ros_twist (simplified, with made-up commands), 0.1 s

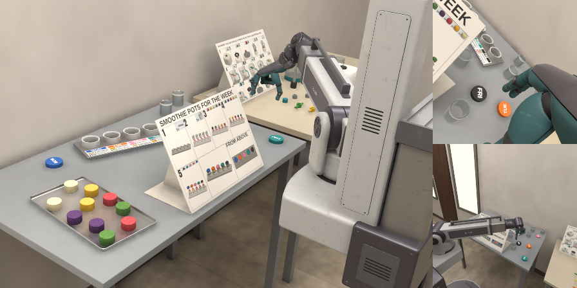R 526 -377 222, 0 0 -100, 99 17 0, 81, tips 15 0 122, 24 95 122, 7 95 123, -9 32 78, -18 32 70. Base. Camera -401 1263 914, 51 -74 -44, -80 -59 6

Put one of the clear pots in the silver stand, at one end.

twist: {linear: {x: 0.080, y: 0.064, z: -0.170}, angular: {x: -0.01, y: 0.00, z: 0.32}}
gripper: {position: 0.080}
thumb: {thumb_x: 0.000, thumb_y: 0.000, thumb_z: 0.000}
index: {index_x: 0.000, index_y: 0.000, index_z: 0.000}
middle: {middle_x: 0.000, middle_y: 0.000, middle_z: 0.000}
ring: {ring_x: 0.000, ring_y: 0.000, ring_z: 0.000}
little: {little_x: 0.000, little_y: 0.000, little_z: 0.000}
cmd_vel: {linear: {x: 0.000, y: 0.000}, angular: {z: 0.00}}
